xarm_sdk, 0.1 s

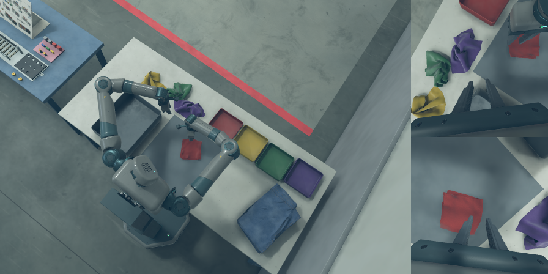R 539 28 870, -5 -3 -100, 81 58 -5, 38. L 576 241 986, 12 -7 -99, -76 -65 -5, 36. Base. Camera -84 -410 2976, 30 16 -94, 58 -82 5
right.set_servo_cartesian([538.6, 28.2, 870.2, -177.0, -0.2, 125.4])
right.set_gripper_position(252)
left.set_servo_cartesian([576.2, 241.1, 986.1, -177.4, -7.7, -49.8])
left.set_gripper_position(239)
base.move(0.0, 0.0, 0.0)

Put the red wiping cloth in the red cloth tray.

right.set_servo_cartesian([538.5, 27.3, 862.4, -177.0, -0.2, 125.4])
left.set_servo_cartesian([575.6, 241.3, 986.5, -177.4, -7.7, -49.8])
base.move(-0.1, 0.0, 0.0)
